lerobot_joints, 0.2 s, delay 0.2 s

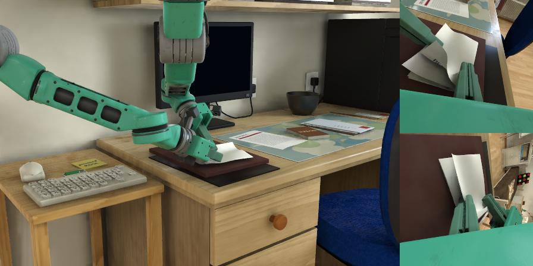R joints -14 -10 38 43 90 152 -5, 283 -267 21, -54 -55 -64, -48 -43 77, 2. L joints -80 -12 30 50 97 39 79, 223 -291 28, 65 -61 -46, -68 -73 0, 0. Torso joints 385. Base. Camera -870 -393 360, 96 14 -23, 14 -99 0
{"right_j1.pos": -13.8, "right_j2.pos": -10.2, "right_j3.pos": 38.1, "right_j4.pos": 43.4, "right_j5.pos": 90.2, "right_j6.pos": 152.1, "right_j7.pos": -4.5, "right_grip.pos": 2, "left_j1.pos": -80.0, "left_j2.pos": -12.1, "left_j3.pos": 30.1, "left_j4.pos": 49.9, "left_j5.pos": 97.0, "left_j6.pos": 39.2, "left_j7.pos": 79.0, "left_grip.pos": 0, "t1.pos": 384.9, "forward.pos": 0.0, "left.pos": 0.0, "turn_left.pos": 0.0}

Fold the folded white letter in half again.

{"right_j1.pos": -13.8, "right_j2.pos": -10.4, "right_j3.pos": 37.9, "right_j4.pos": 43.9, "right_j5.pos": 90.7, "right_j6.pos": 151.8, "right_j7.pos": -4.2, "right_grip.pos": 0, "left_j1.pos": -80.3, "left_j2.pos": -10.2, "left_j3.pos": 28.2, "left_j4.pos": 48.4, "left_j5.pos": 95.3, "left_j6.pos": 39.2, "left_j7.pos": 81.3, "left_grip.pos": 0, "t1.pos": 384.3, "forward.pos": 0.1, "left.pos": 0.0, "turn_left.pos": 0.0}
